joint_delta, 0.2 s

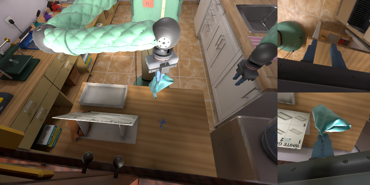R joints 88 25 -78 110 91 -101 63, 669 45 423, 0 -1 -100, -36 93 -1, 3. L joints 25 92 -40 129 81 -76 -49, 507 515 229, 0 0 -100, 100 3 0, 33. Torso joints 825. Base. Camera 1025 19 868, -52 -10 -85, -11 99 -5

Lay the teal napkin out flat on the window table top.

R499466499467491506475503 L500500500501501500501500 T498
